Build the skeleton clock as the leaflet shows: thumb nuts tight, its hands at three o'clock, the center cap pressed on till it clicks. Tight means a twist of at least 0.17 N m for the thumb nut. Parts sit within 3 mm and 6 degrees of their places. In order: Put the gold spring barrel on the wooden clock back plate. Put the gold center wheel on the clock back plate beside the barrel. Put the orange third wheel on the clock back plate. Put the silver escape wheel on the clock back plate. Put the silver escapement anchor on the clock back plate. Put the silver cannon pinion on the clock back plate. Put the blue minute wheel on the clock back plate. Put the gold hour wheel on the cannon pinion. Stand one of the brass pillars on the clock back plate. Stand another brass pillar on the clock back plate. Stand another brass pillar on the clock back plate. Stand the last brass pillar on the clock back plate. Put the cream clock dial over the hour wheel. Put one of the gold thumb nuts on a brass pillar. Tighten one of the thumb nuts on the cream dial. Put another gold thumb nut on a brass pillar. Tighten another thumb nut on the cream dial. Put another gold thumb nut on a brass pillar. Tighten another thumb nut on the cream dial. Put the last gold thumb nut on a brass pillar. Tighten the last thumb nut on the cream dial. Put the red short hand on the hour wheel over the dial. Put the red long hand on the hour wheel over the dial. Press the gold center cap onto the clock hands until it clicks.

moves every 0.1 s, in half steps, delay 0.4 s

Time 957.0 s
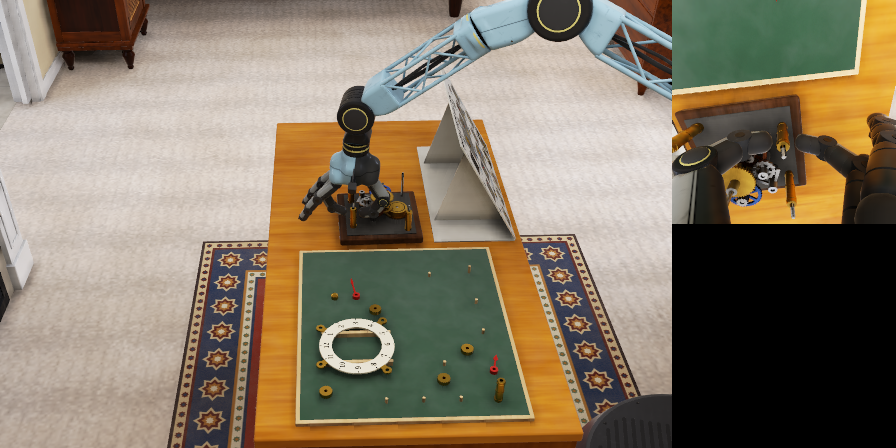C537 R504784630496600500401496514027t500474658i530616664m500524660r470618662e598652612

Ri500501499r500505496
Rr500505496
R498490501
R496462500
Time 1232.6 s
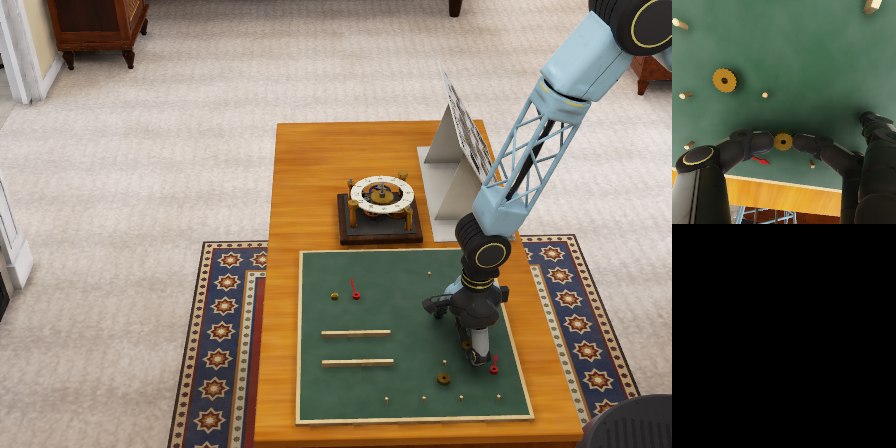C537 R560792532499600502482498598021t500476658i530601673m500520660r470603673e606620539

hold
hold
R490474515499492498500r500498501
R483448529497484499500
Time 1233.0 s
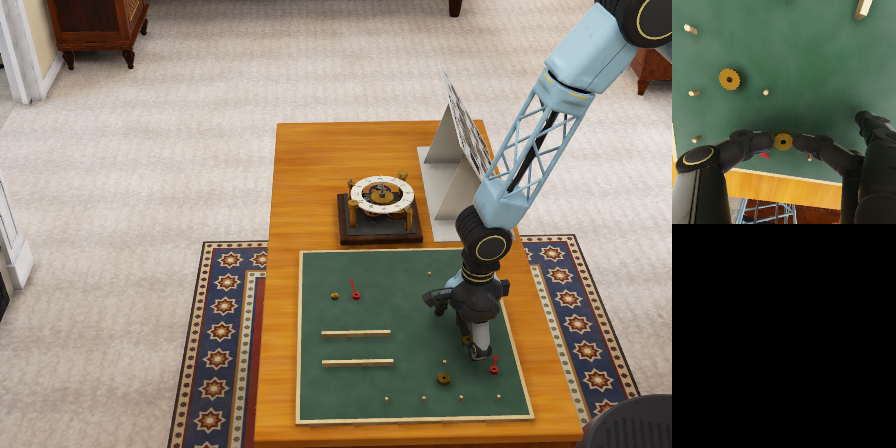C537 R560790532499600502482498598021t500476658i530600674m500520660r470602673e607618540

R475444543497474499500
R476468549499470498500
R473482549500466500500
R473484551500466500500
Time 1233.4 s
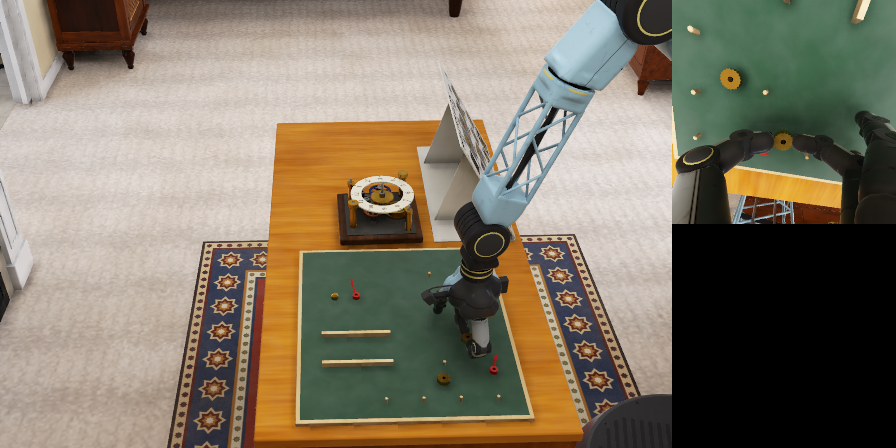C537 R558785534499600501477499597021t500476658i530600674m500520660r470602673e610615544

R473482551500466500500
R472484550500466500500
R472484547499466498500
R472480547500466500500
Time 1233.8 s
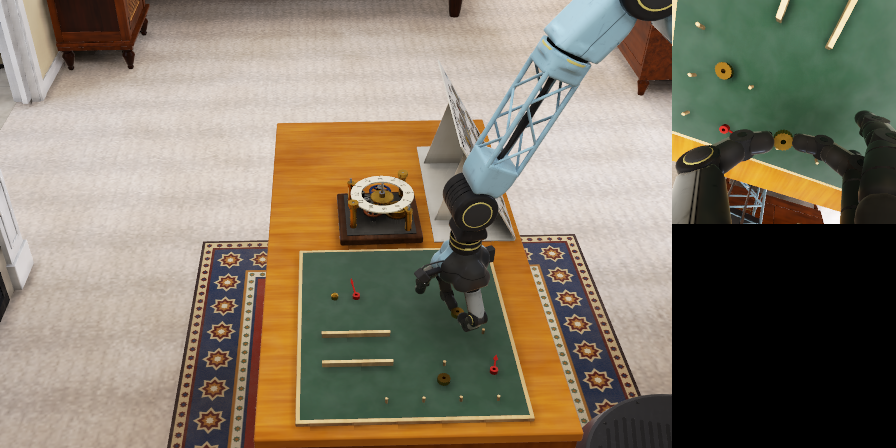C537 R553778545499600501453499588021t500476658i530600673m500520660r470601674e611612554

R473478549500468500500
R473480549500466500500e518488552
R472482550500466500500
R474484553500466500500
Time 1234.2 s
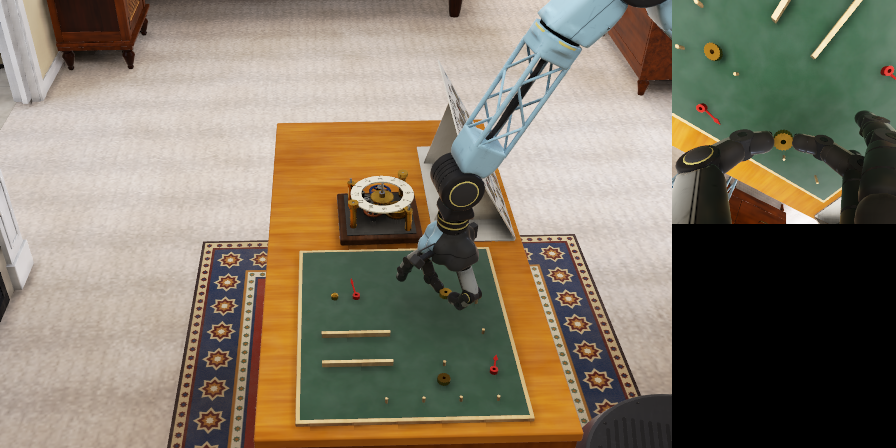C537 R548775554499600500436499577021t500476658i530600673m500520660r470601674e611612564

R470488555500466500500
R469492561500464500500
R467496566499464498500
R467496569499462498500
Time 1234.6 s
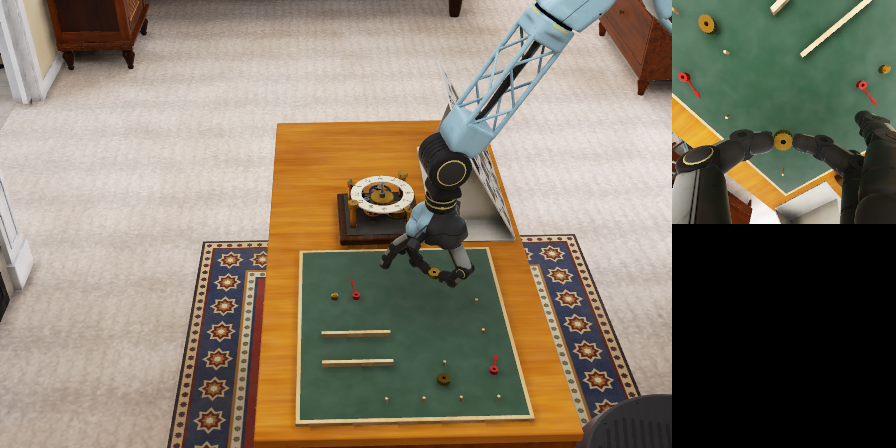C537 R542770565499600500418499557021t500476658i530600673m500520660r470601674e612612574

R466494567500462500500
R465494570500462500500
R467494569498464501500
R464494568500464500500
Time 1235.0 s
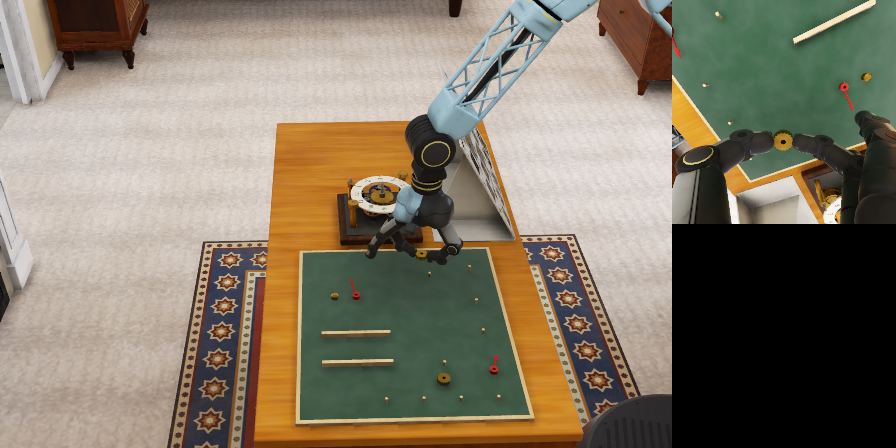C537 R537768576500600500407500536021t500476658i530600673m500520660r470601674e612615586

R466492567501464502500
R466492565500462500500
R470494567500462500500
R469494565500462500500
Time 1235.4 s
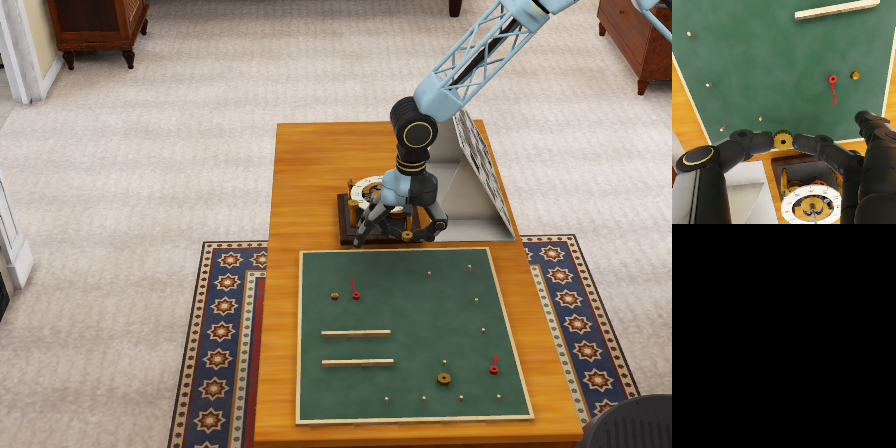C537 R530766590499600499401499511021t500476658i530600673m500520660r470601674e612619597

R469496565500464500500e515518552
R466494565500464500500
R467498569500462500500
R466496567501462502500
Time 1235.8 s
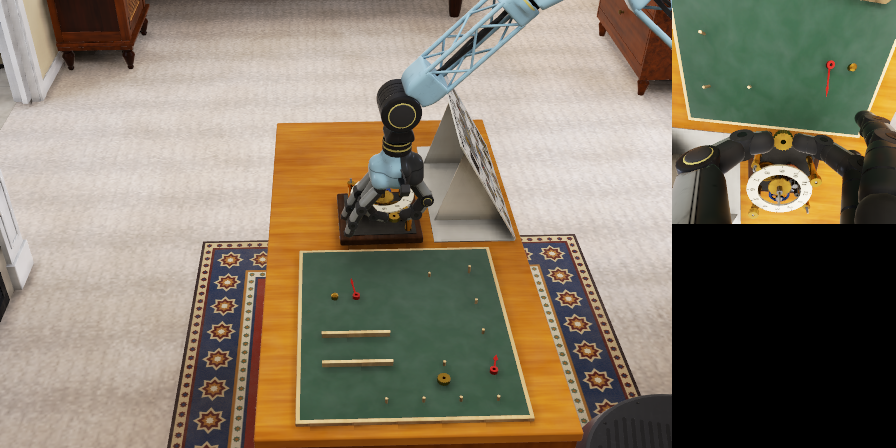C537 R524764603500600499401499484021t500476658i530600673m500520660r470601674e612624606

R466496567501462502500
R468494571500464500500
R467500578500468500500
R471508583500472500500
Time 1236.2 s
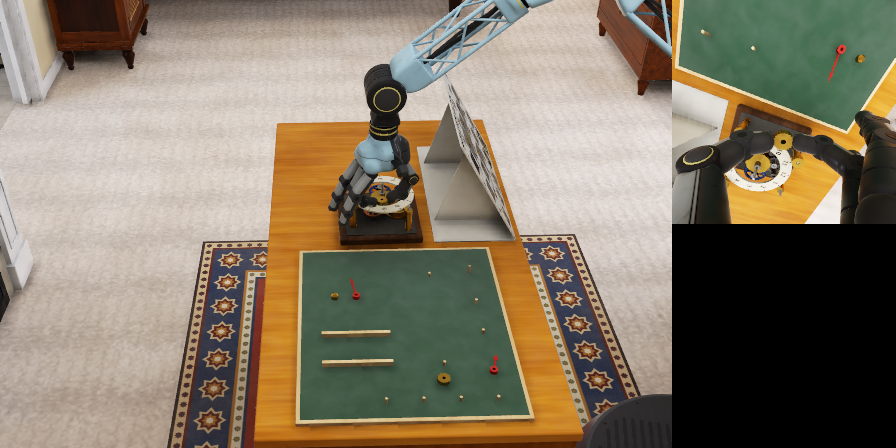C537 R518763616500600499409499459021t500476658i530600673m500520660r470601674e612632616

R471510587501474502500
R470508590501476502500
R470508590500476500500
R470512586500476500500
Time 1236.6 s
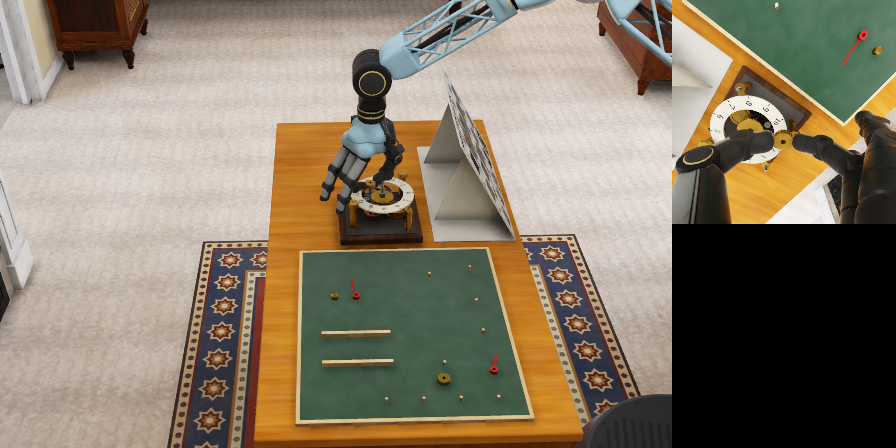C537 R512762631500600499421499439021t500476658i530600673m500520660r470601674e611640624

R472526570501484502500
R476538549504494502500
R483542526
R489538513
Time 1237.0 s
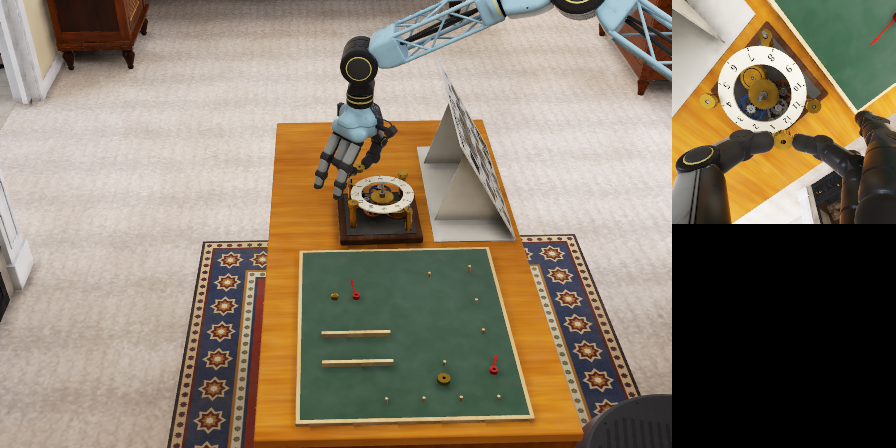C537 R506763649500600498433499426021t500476658i530600673m500520660r470601674e609652630

R494530506
R497522502
hold
R497506499
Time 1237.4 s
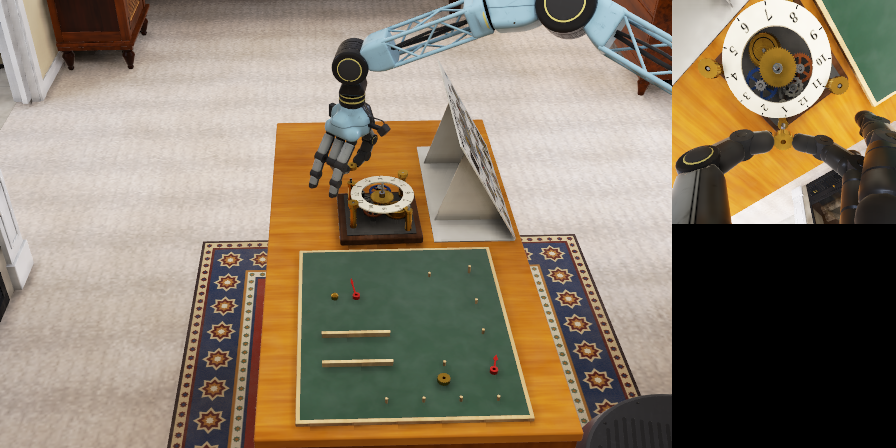C537 R503770656500600499435499424021t500476658i530600673m500520660r470601674e606661631

hold
hold
hold
R497508499e512488509
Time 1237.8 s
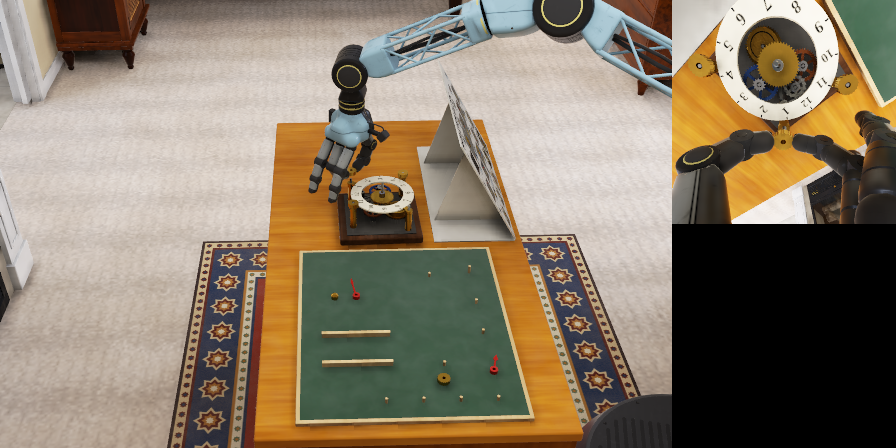C537 R503772656499600500435499424021t500476658i530600673m500520660r470601674e606662631

R496514500e511492510
R496516500
R496512500
hold
R498506501
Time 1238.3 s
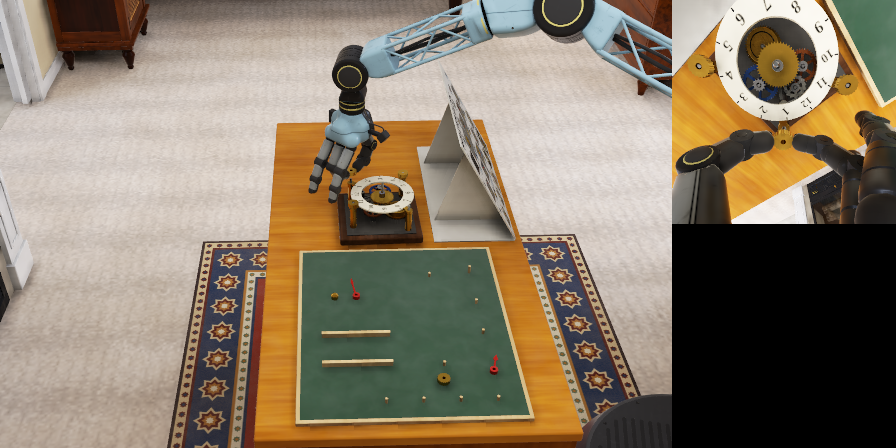C537 R503773656499600500435499424021t500476658i530600673m500520660r470601674e606663632

hold
hold
hold
R496506500
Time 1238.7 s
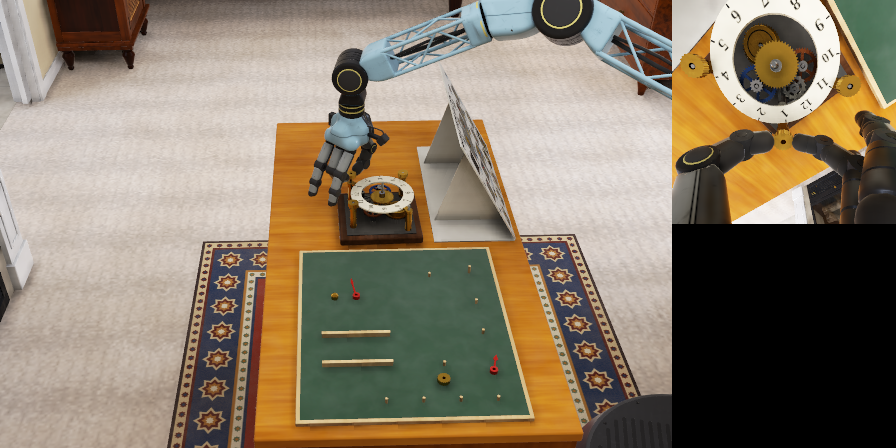C537 R503774656499600500435499424021t500476658i530600673m500520660r470601674e606663632

hold
R497508499
R496508500
R497510502
R497510502
R498510501
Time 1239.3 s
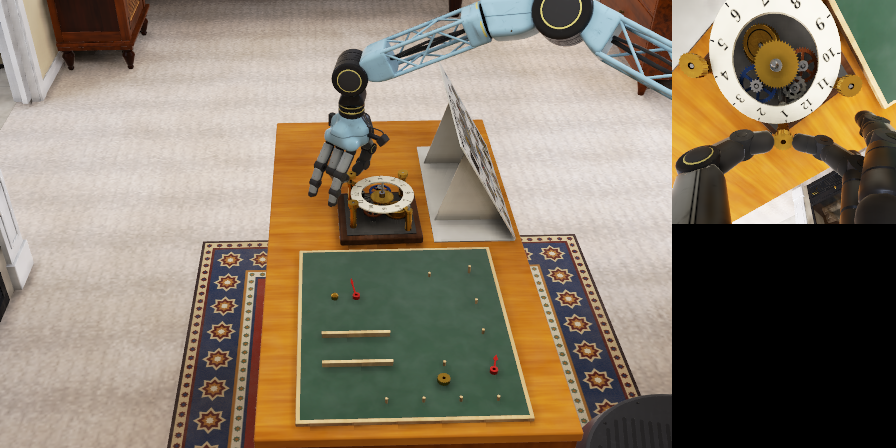C537 R503775656499600500435499424021t500476658i530600673m500520660r470601674e606664632

R497508499
R496508500
R496508500
R497510499
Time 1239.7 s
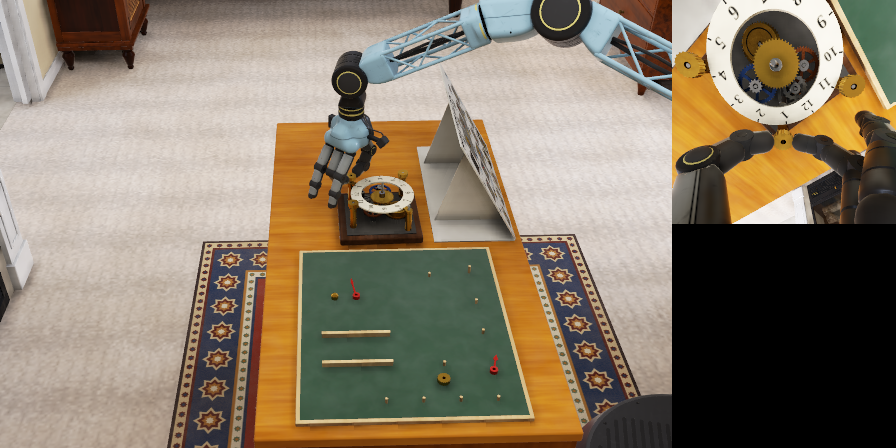C537 R503776656499600500435499424021t500476658i530600673m500520660r470601674e606664632

R497508499
hold
hold
R496506500500526500500t500504498m500493497r500499500
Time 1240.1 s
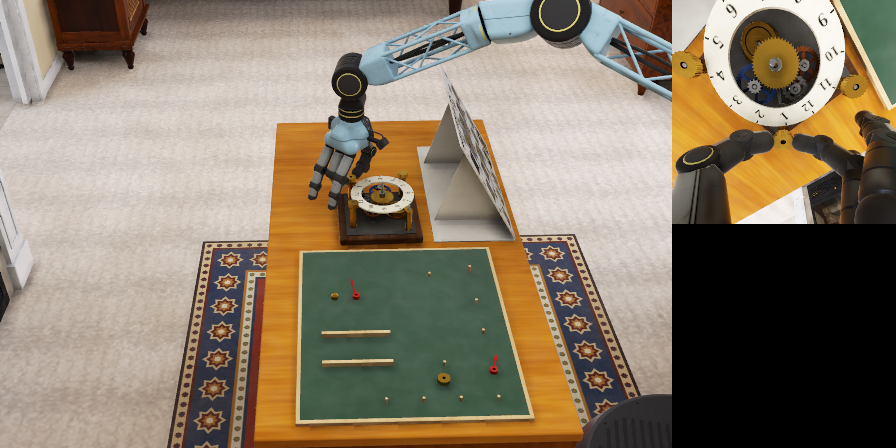C537 R503777656499600500435499424021t500476658i530600673m500520660r470601674e605665632

R496506500499552498500t500505498i500498501m500491496r500498501
R496506500499568498500i500497502r500497501
R497506499500568500500t500506498i500496502m500491497r500496502
R497506499500568500500m500491497
R497506499500568500500
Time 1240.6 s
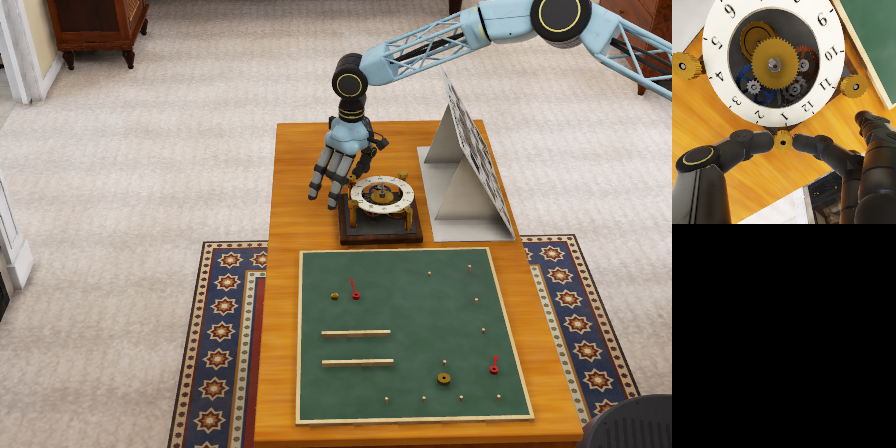C537 R503777656499600500427499432020t500476657i530600674m500519659r470600674e605665631

R496506500500568500500
R498506501500568500500e505474492
R498506501500568500500
R497506499498568501500
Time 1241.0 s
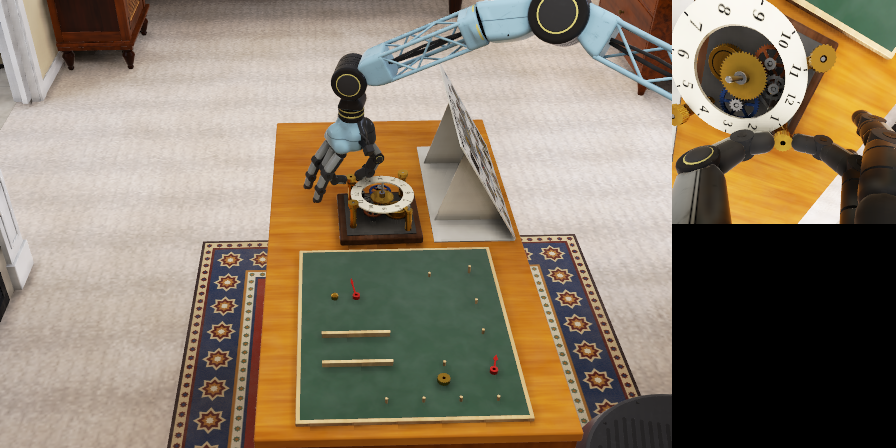C537 R503777656499600500404499473019t500476658i530596675m500519660r470596676e603663628

R497506499498568501500
R497506499499568498500
R497506499499568498500
R497506499500568500500i500499501r500499500
